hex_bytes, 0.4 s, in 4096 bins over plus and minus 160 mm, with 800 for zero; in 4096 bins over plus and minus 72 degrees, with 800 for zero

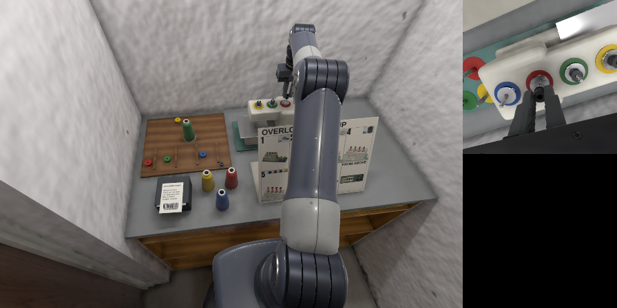R 221 582 713, 0 100 0, -100 0 -6, 14. Base. Head -7 54. Camera 818, 0 81 59, 100 0 0

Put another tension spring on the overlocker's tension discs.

7FE7FD871800800800FF4800800800800800
